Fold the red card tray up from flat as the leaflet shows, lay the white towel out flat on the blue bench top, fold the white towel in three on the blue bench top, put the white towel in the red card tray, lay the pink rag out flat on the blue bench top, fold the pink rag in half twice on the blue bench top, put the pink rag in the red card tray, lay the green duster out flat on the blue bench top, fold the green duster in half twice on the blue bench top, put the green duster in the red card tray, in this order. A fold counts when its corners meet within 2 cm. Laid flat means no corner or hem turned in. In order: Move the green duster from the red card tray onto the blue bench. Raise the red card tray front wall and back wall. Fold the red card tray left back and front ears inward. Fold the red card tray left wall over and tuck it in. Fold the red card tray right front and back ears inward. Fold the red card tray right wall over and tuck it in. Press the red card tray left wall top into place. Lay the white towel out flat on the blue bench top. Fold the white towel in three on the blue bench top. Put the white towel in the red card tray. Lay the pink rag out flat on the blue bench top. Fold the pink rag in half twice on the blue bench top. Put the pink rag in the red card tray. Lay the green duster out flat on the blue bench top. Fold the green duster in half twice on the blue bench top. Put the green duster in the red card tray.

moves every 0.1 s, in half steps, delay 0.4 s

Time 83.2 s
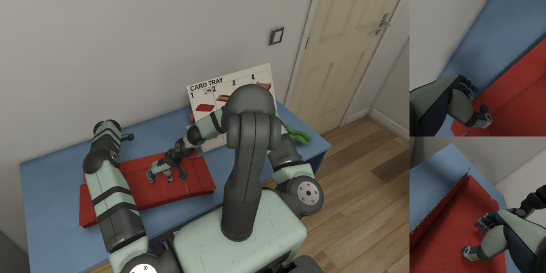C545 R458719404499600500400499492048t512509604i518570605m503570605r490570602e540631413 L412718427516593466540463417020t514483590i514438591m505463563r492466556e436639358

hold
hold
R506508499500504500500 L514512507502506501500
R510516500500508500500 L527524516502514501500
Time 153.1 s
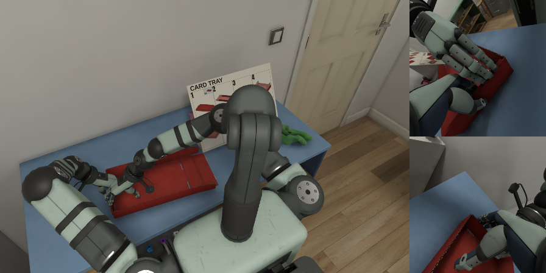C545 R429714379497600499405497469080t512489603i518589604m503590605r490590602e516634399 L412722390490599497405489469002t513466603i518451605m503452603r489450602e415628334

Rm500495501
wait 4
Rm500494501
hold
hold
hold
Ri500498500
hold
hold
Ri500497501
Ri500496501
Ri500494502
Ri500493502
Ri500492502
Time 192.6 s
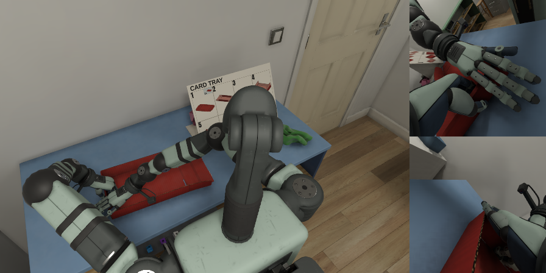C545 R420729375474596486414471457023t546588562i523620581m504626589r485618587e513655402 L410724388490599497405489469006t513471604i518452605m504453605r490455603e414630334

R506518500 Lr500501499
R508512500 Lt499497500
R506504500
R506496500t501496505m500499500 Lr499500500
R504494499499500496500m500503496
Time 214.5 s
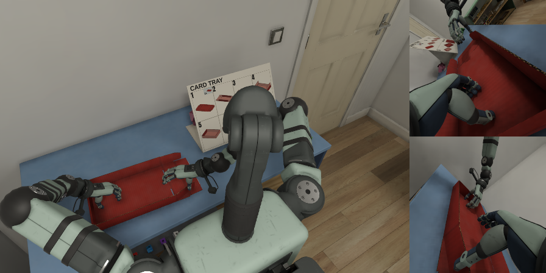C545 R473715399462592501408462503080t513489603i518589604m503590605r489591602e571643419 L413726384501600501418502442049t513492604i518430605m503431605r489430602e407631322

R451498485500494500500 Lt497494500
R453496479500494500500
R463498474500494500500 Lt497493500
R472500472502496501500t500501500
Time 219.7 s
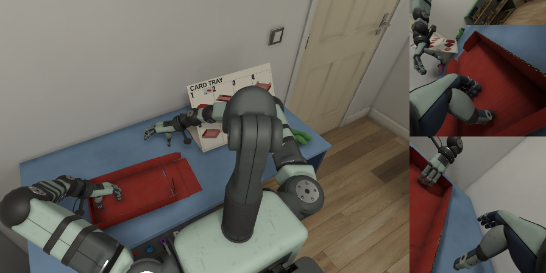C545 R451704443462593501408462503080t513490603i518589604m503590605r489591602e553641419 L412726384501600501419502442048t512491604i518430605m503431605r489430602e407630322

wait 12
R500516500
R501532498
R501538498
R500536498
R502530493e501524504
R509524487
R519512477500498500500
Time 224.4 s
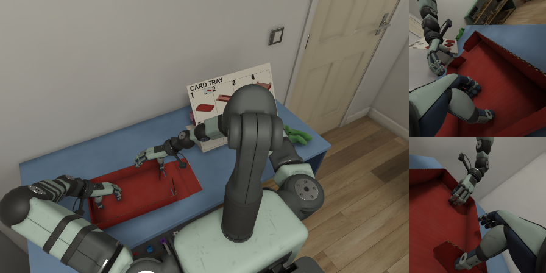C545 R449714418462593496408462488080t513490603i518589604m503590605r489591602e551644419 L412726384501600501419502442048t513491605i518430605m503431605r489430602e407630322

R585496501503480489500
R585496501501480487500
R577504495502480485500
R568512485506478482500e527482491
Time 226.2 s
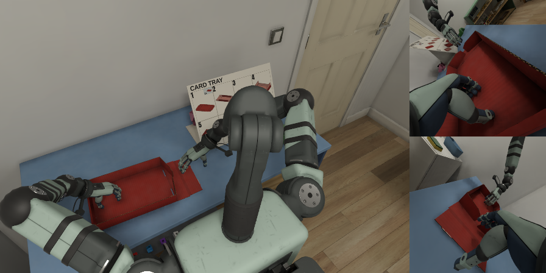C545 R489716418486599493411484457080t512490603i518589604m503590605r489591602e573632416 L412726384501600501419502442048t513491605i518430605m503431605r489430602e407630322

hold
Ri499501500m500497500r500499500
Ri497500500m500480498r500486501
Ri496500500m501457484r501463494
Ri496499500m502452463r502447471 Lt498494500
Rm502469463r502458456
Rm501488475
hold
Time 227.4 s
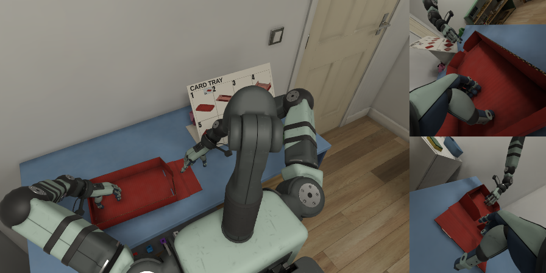C545 R489716418486599493411484457061t512490603i513589604m505538566r491533561e573632417 L412726384501600501418502442048t513491604i518430605m503431605r489430602e407630322

R500502500t500506501i499494501
R500508500t500510502i499491502r500500499
R498512500t500505501i500496501
R500514502t500504499i500497499 Lt499493499
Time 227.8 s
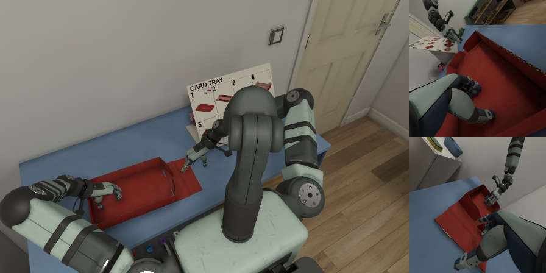C545 R490716418486599493411484457060t512490603i513589604m505537563r492534556e573632417 L412726384501600501418502442048t513492605i518430605m503431605r489430602e407630322

R502514501t500505494i500495494
R502516500t500509489i500491490
R502516500t500511487i500491487
R502516500t501511491i501491491
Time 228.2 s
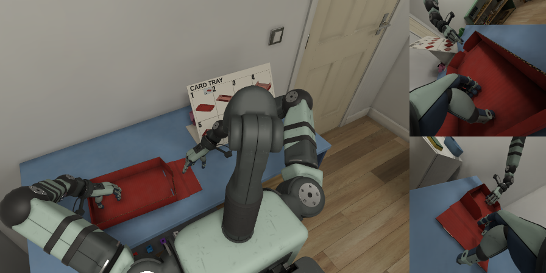C545 R490718418486599493411484457049t513497604i513582605m505537562r492534555e573634417 L412726384501600501419502442048t513491605i518430605m503431605r489430602e407630322

R502516500t501511495i501491495
R500520500t500505500i500497499
R496524501t500510498i501489497m500500498r500500498
R496524501t500500499i500498500m500499500r500500501
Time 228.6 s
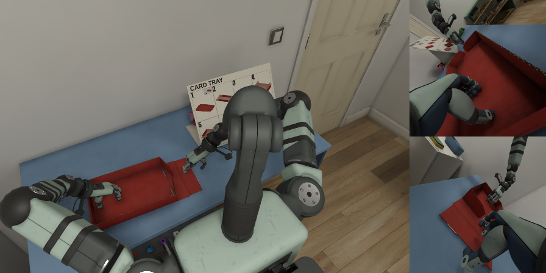C545 R490722418486599493411484457031t513509592i513569593m505537562r492534555e572635418 L412726384501600501418502442048t513491604i518430605m503431605r489430602e407630322

R496524499t500501499r500500501
R496516501t501506498i501493498m500500499r500500499 Lt498494500
R498510500t500498500i500500501m500500501r500500501
R498508499t500499501
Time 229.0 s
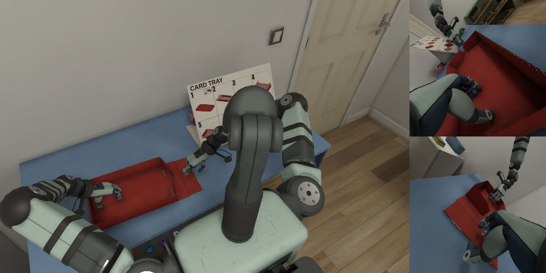C545 R489727418486599493411484457017t513519590i514560590m505537561r492534554e570638419 L412726384501600501418502442048t513491604i518430605m503431605r489430602e407630322

R495508497m500500501r500500501
R493502496i500502500
R492502494
R490504492
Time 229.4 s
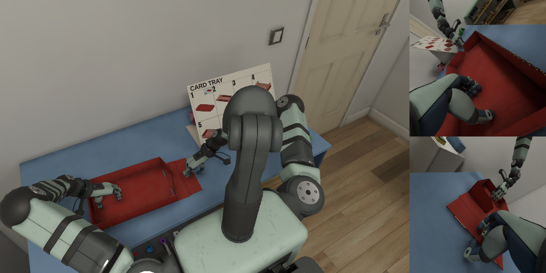C545 R489730419486599493411484457017t514518590i514560591m505536562r492534555e569640419 L412726384501600501418502442048t513491604i518430605m503431605r489430602e407630322

R490504494
R490504494
R490502494
R490502494
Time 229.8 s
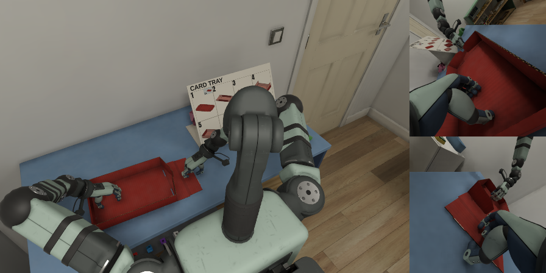C545 R487729418486599493411484457019t513517590i514562591m505536562r492534555e567640419 L412726384501600501418502442048t513491604i518430605m503431605r489430602e407630322

R490504494
R492504494
R492504494
Lt499492500
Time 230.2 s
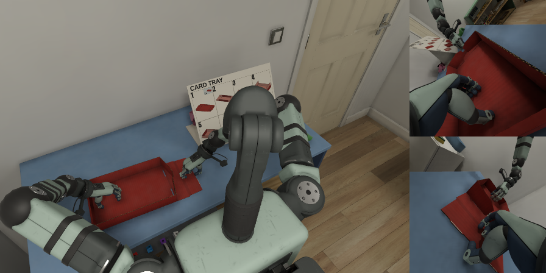C545 R486729417486599493411484458020t514516591i514562591m505536562r492534555e566640419 L412726384501600501418502442049t513492604i518430605m503431605r489430602e407631322

Rt501502500
hold
R490500494t501503499 Lt500491500
R490498492t500504499
R488496493t500505499
R488492493
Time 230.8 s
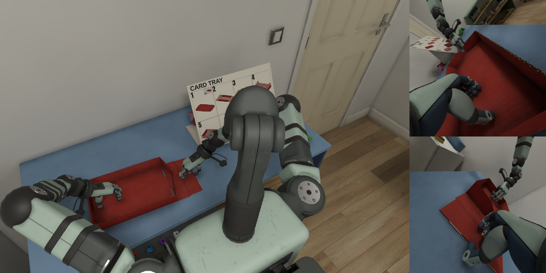C545 R485729417486599494411485458021t514515591i514562591m505536562r492534555e565640419 L413726384501600501418502442049t513492604i518430605m503431605r489430602e407631322

R490490492t500506498
R492488492500498502500t500507498 Lt500490500
R492486492
R492484494t500508498
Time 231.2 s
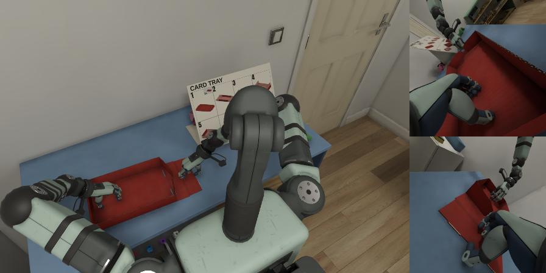C545 R484729417486599493411485458022t514514591i514562591m505536562r492534555e565640419 L412726384501600501419501442049t512493604i518430605m503431605r489430602e407630322

hold
Rt501508497 Lt502490500
Rt501508497
R493498496t501508498
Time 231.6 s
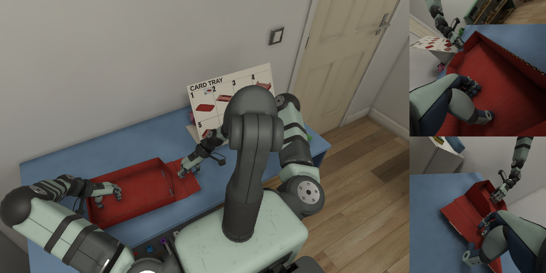C545 R484726416486599494411484457021t513515591i514562591m505536562r492534555e565638419 L412726384501600501418502442048t511491605i518430605m503431605r489430602e407630322

Rt501508498
Lt503490500
R492494492t500508499
R489488490
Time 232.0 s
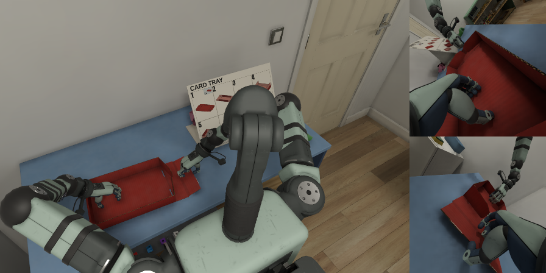C545 R484726416486599493411484457020t514517590i514562591m505536562r492534555e565638419 L412726384501600501418501442048t511492605i518430605m503431605r489430602e407630322

R487486491
R485484489
R483486490
R483488490t501508499 Lt504489499
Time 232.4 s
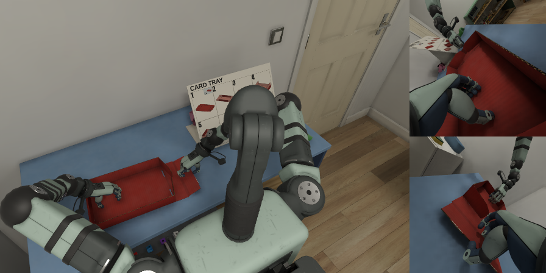C545 R484725416485599494411484457019t513517590i514562591m505536562r492534555e565637419 L412726384501600501418501442049t512492605i518430605m503431605r489430602e407630322

R483490490
R484492487
R487496489
hold
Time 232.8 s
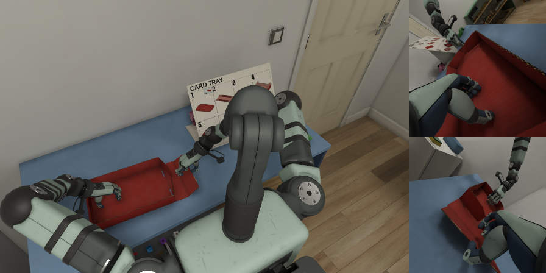C545 R482722415486599494411484457019t514517590i514562591m505536562r492534555e565636418 L412726384501600502418501442049t512492605i518430605m503431605r489430602e407630322

Rt501507500
Rt501506501 Lt504490500
hold
Rt501505502
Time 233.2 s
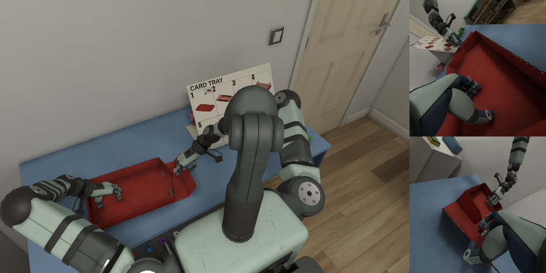C545 R480720414485599494411484457018t513518589i514562591m505536562r492534555e564635418 L412726384501600502418502442048t512491604i518430605m503431605r489430602e407631322

Rt501504502 Lt505490500
hold
R501508496t501503502
R517514504
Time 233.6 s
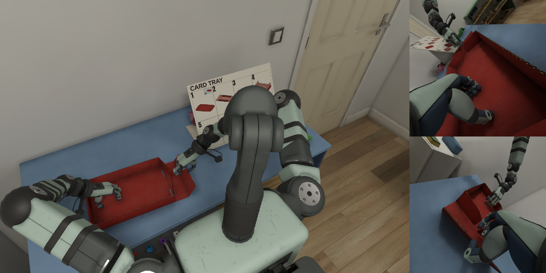C545 R480720414485599494411484457017t513520589i514562591m505536562r492534555e564635418 L412726384501600502418502442048t512491605i518430605m503431605r489430602e407631322

R532520513t501502502
R534528514
R528534514t501500500
R513536509t500497499 Lt504492499
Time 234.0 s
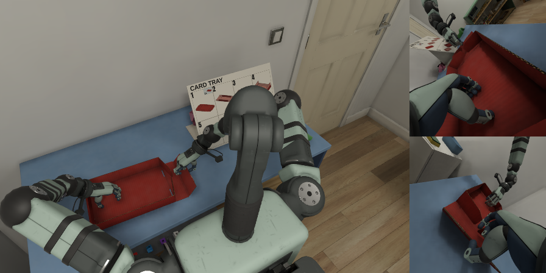C545 R482721415485599494411484457017t513520590i514562591m505536562r492534555e565635418 L412726384501600502418502442048t513491605i518430605m503431605r489430602e407630322

R501530504t500496499e494528508
R498516500
Lt504493500
R502504500t499498501
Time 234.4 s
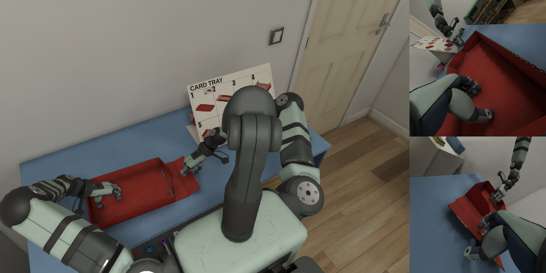C545 R487728418485599493411484457016t514521591i514562591m505536562r492534555e567639419 L412726384501600502418502442047t513490605i518430605m503431605r489430602e407630322

Rt499497501
R502504500499500502500
R502500501494500510500 Lt504493500
R503498503492500517500t499497502i499500501
R503500503490500519500
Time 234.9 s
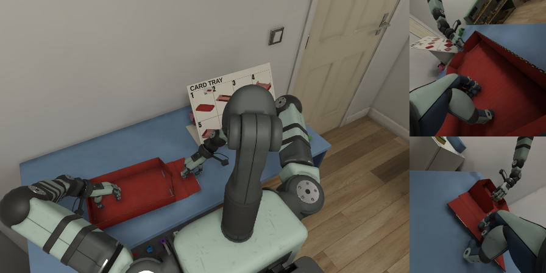C545 R487730418485599493411484457017t514519590i514562591m505536562r492534555e567641420 L412726384501600502418502442047t513490604i518430605m503431605r489430602e407630322

R500500502490502519500
R493502496t499497501i500500499 Lt504494500
R483506492497500505500i500500499
R477506489
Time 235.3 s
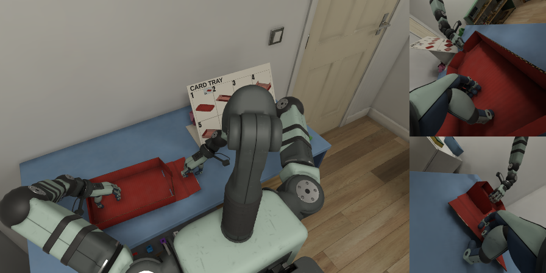C545 R487729418477597489413475458019t514518590i514562592m505536562r492534555e571645420 L412726384501600502418502442047t513490604i518430605m503431605r489430602e407630322

R479502489t500500501
R483492490t500501500
R488480493
R488466495t500502499
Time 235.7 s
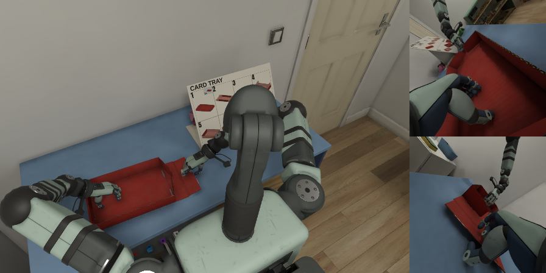C545 R484728417470595486415467459021t513515591i514562591m505536562r492534555e571647420 L412726384501600502418502442048t512491604i518430605m503431605r489430602e407630322

R486456493
R481452490501500498500t501502499
R479458489
R485476491
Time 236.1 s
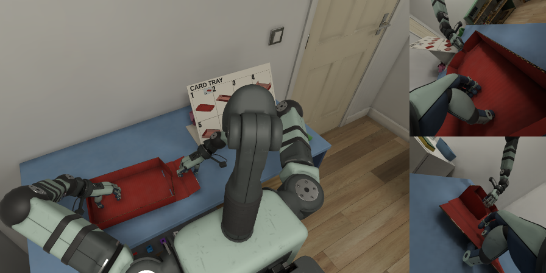C545 R481725416470594486415467459021t513515591i514562591m505536562r492534555e570645420 L412726385501600502418502442048t513491604i518430605m503431605r489430602e407630322

Rt500502499 Lt503493501
R502498500
Rt500502500
hold
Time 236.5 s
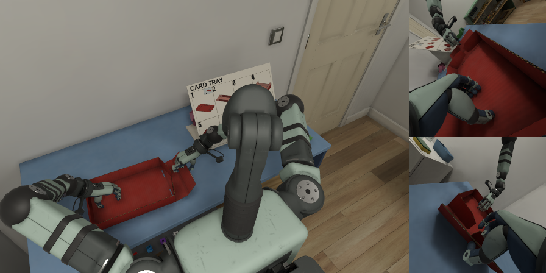C545 R477716414471595486415468459020t514516591i514562591m505536562r492534555e568639419 L412726385501600502418502442048t513491604i518430605m503431605r489430602e407630322

hold
R493492498
R482482492t500501500
R471470485501500498500t500498500i500502500
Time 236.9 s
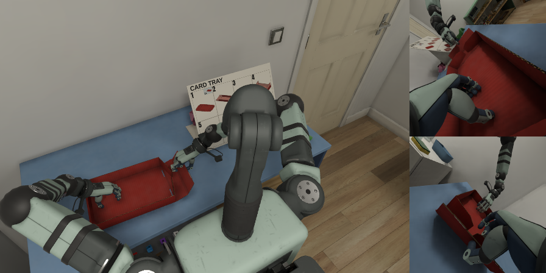C545 R477716414471595486415468459019t514517590i514562591m505536562r492534555e568639419 L412726385501600502418502442048t513491605i518430605m503431605r489430602e407630322

R466464478503500495500t500499499i500501500 Lt503493499
R461464477t500497499i500504500
R460468479501500496500t498497499i499502500 Lt503494499
R461474483502500493500t499497500i499503500e466488494 Lt503494500
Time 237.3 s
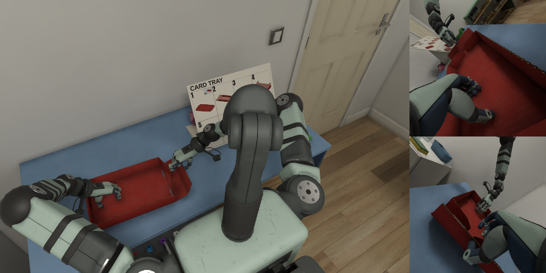C545 R474713413472595487414469459020t514516591i514562591m505536562r492534555e566637419 L412726385501600502418502442048t513491605i518430605m503431605r489430602e407630322

R463476483504500493500t499496501i499502500
R462484479504500493500t500496501i499504500
R457492478504500493500t501496503i499505503
R455502476504500491500t500498501i499503501 Lt503494500
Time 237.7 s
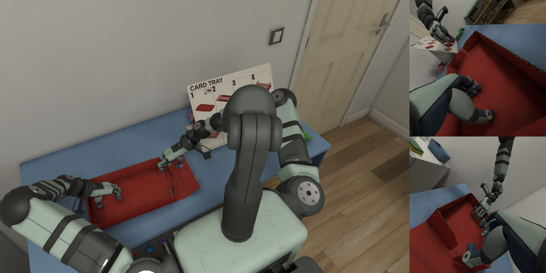C545 R465706408476596488413473458025t512513590i513565591m505536562r492534555e559633417 L412726384501600502418502442047t513491604i518430605m503431605r489430602e407630322

R457508476506500490500t500497503i500504503
R462514481505500488500t499496503i500504503
R471516485505500488500t500494507i500505506 Lt503495500
R478522487507500488500t500497503i500502503
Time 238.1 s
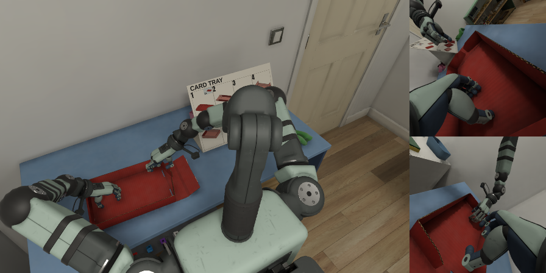C545 R456704404482598491412480457032t513509592i512570593m505536562r492534555e549630415 L412726384501600502418502442048t513491604i518430605m503431605r489430602e407630322

R481524488509500485500t500496505i500504505
R487518489507500488500t500494506i500507507
R495506495t501492507
Rt501494504i501503504
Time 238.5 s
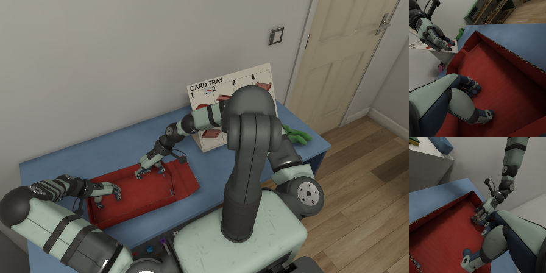C545 R449708400491599496410490457040t512503598i512575598m505536562r492534555e537629411 L412726384501600502418502442047t513491604i518430605m503431605r489430602e407630322

Rt500497501i501502501 Lt503496501
hold
Ri500501500
R501500498
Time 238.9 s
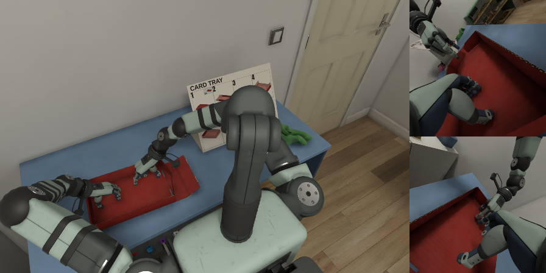C545 R447710399496600499410496456052t513495605i512583605m505536562r492534555e533629409 L412726384501600502418502442047t513490604i518430605m503431605r489430602e407630322

hold
hold
R507498502i500501500
R530494513497500505500t500503499i500497500 Lt503496500
R553488524494500510500t500505497i500496499
